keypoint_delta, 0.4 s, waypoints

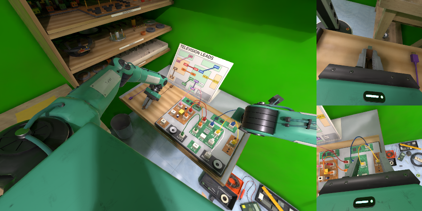R 369 453 291, 44 77 47, 73 0 -68, 55. L -92 676 563, -53 61 -59, -75 0 67, 17. Base. Head 32 50. Camera 703, 0 77 64, 100 0 0

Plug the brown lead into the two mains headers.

R500500500500500500500500500 L499480500514503490489503512 B500500500 E500500
